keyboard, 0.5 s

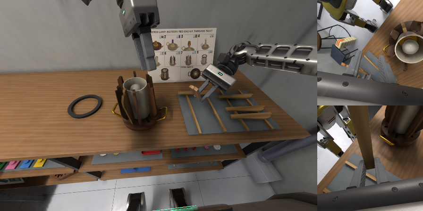R 166 299 316, -63 66 -41, -67 -19 72, 20. L -27 131 254, 19 91 -36, -43 41 80, 36. Base. Head -5 48. Camera 426, 0 74 67, 100 0 0

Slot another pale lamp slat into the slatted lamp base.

R> d1 r1 w1 k9 e18 l1 x20 L> d16 r5 w2 k2 q20 l2
